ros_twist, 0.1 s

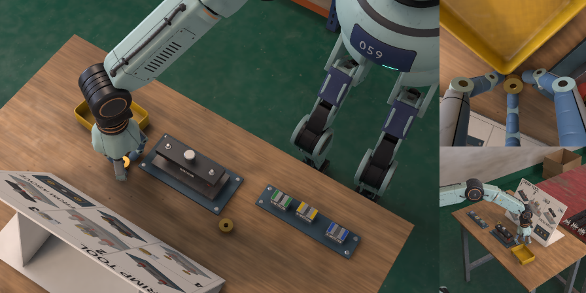R 565 -324 15, 0 -1 -100, -15 99 -1, 30, tips 0 -21 147, 20 12 146, -21 12 147. Base. Camera 996 180 1191, -42 -26 -87, -54 84 1

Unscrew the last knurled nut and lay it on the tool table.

twist: {linear: {x: 0.000, y: 0.000, z: 0.000}, angular: {x: 0.00, y: 0.00, z: 0.00}}
gripper: {position: 0.048}
thumb: {thumb_x: 0.000, thumb_y: -0.014, thumb_z: -0.006}
index: {index_x: -0.009, index_y: -0.003, index_z: -0.001}
middle: {middle_x: -0.013, middle_y: 0.010, middle_z: -0.006}
cmd_vel: {linear: {x: 0.000, y: 0.000}, angular: {z: 0.00}}
